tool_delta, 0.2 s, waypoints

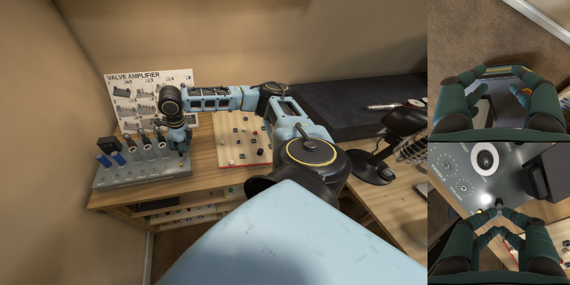R -127 460 357, -1 100 1, 32 0 95, 5, tips 19 -9 131, 19 12 131, -19 6 130, -19 -6 130. L -215 980 -309, 7 99 -7, -60 10 79, 40, tips 19 28 131, 19 -28 131, -19 -28 131, -19 27 131. Base. Head -47 50. Camera 1398, 0 77 64, 100 0 0

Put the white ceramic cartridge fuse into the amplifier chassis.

R500500501499499500495t500506498i500490496m500494497r500506497 L500500500500500500499t500500500i500500500m500499500r500501500 B500500500
